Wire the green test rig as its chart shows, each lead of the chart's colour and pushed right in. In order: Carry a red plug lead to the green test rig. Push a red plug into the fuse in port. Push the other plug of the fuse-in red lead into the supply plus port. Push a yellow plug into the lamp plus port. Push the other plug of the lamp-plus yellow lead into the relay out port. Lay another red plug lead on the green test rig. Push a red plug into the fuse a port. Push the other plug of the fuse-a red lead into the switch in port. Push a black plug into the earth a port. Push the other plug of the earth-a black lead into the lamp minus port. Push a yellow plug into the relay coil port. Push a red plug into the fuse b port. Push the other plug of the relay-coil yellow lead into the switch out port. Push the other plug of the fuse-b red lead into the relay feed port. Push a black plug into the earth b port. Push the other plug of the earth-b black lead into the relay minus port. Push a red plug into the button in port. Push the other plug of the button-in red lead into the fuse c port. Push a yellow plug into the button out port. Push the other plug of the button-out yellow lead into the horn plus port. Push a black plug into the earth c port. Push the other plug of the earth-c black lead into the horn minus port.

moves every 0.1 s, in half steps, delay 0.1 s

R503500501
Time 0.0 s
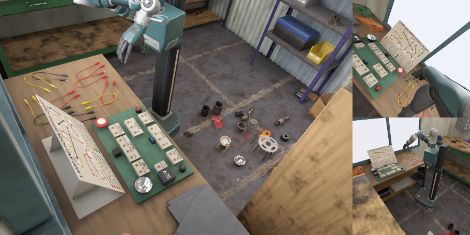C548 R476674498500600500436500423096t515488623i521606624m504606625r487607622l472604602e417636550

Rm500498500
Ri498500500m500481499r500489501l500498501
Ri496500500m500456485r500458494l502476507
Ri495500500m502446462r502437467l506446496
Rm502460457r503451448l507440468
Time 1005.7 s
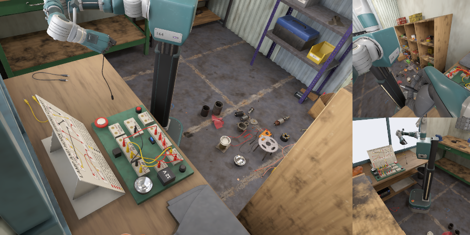C548 R447662499518567572597500475001t518535606i518557608m507545564r490543557l479542552e386646542

R503502503
hold
hold
hold
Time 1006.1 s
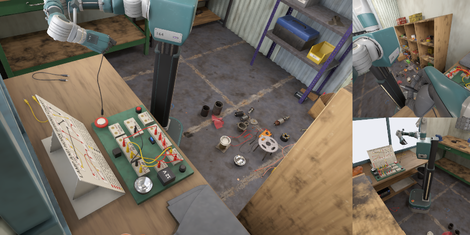C548 R448662499518567572597500475001t518535606i518557608m507545564r490543557l479542552e386646542

hold
hold
hold
hold
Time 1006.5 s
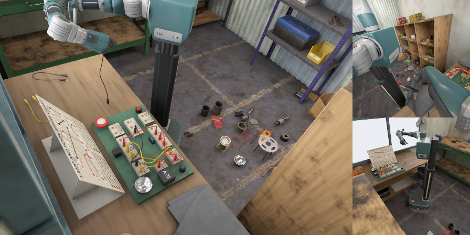C548 R448662499518567572597500475001t518535606i518557608m507545564r490543557l479542552e386646542

hold
hold
hold
hold
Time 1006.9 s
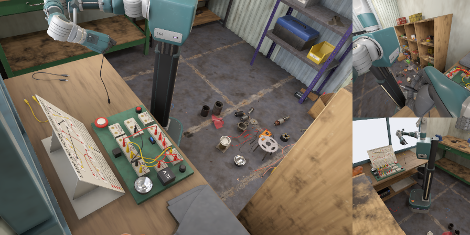C548 R448662499518567572597500475001t518535606i518557608m507545564r490543557l479542552e386646542

hold
hold
hold
hold
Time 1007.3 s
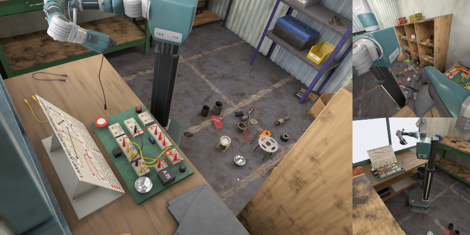C548 R448662499518567572597500475001t518535606i518557608m507545564r490543557l479542552e386646542

hold
hold
hold
hold
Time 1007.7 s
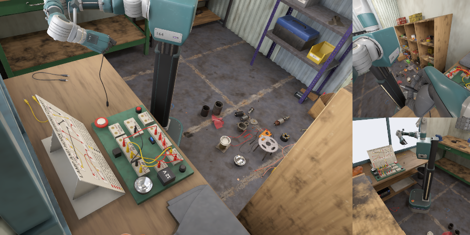C548 R448662499518567572597500475001t518535606i518557608m507545564r490543557l479542552e386646542

hold
hold
hold
R504500501
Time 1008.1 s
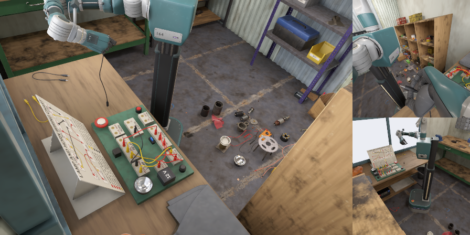C548 R448662499518567572597500475001t518535606i518557608m507545564r490543557l479542552e386646542

R504504499
hold
R502504499
R501504502
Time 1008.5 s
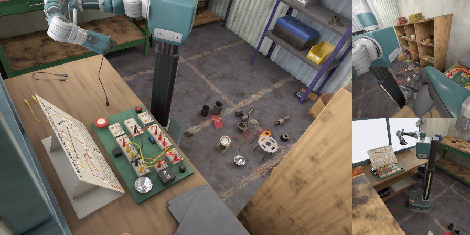C548 R448663499519567572597500475001t518535606i518557608m507545564r490543557l479542552e386647542

R501506502
R503506501
R504504501
R504504501
